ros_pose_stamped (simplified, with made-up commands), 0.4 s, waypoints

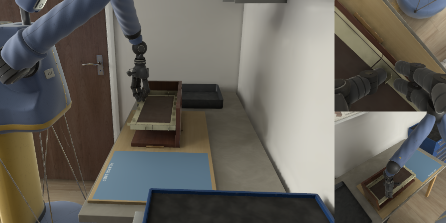R 565 136 147, 0 0 -100, -69 73 0, 11, tips 0 -17 177, 15 16 178, -15 16 178. Base. Camera 815 -1462 649, -6 94 -34, 100 7 0
pose: {position: {x: 0.5650, y: 0.1361, z: 0.1473}, orientation: {x: -0.370, y: 0.929, z: 0.001, w: 0.002}}
gripper: {position: 0.0107}
thumb: {thumb_x: 0.0000, thumb_y: -0.0170, thumb_z: 0.1768}
index: {index_x: 0.0152, index_y: 0.0162, index_z: 0.1784}
middle: {middle_x: -0.0152, middle_y: 0.0162, middle_z: 0.1784}
base: {forward: 0.0000, left: 0.0000, turn_left: 0.000}

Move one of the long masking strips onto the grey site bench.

pose: {position: {x: 0.5649, y: 0.1357, z: 0.1469}, orientation: {x: -0.370, y: 0.929, z: 0.001, w: 0.002}}
gripper: {position: 0.0000}
thumb: {thumb_x: 0.0000, thumb_y: -0.0109, thumb_z: 0.1769}
index: {index_x: 0.0152, index_y: 0.0102, index_z: 0.1785}
middle: {middle_x: -0.0152, middle_y: 0.0102, middle_z: 0.1785}
